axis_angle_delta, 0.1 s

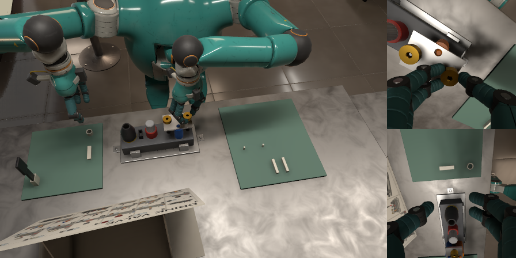R 446 -292 206, 0 1 -100, -100 1 0, 48, tips 0 -33 146, 12 32 146, -12 32 147. L 449 -9 127, 0 0 -100, -49 87 0, 17, tips 0 17 145, 12 -17 147, -12 -17 146. Base. Camera 979 -81 821, -56 9 -82, 16 99 1

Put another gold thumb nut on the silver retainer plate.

right position: 0.0 0.0 0.0; gripper: 4.8; thumb: 0.0 0.0 0.0; index: 0.0 -0.1 0.0; middle: 0.0 0.0 0.0
left rotation: 0.00 0.00 -1.00 5.0; gripper: 0.2; thumb: 0.0 -0.7 -0.3; index: 0.0 0.9 -0.3; middle: 0.0 0.5 -0.2
base: 0.0 0.0 0.0
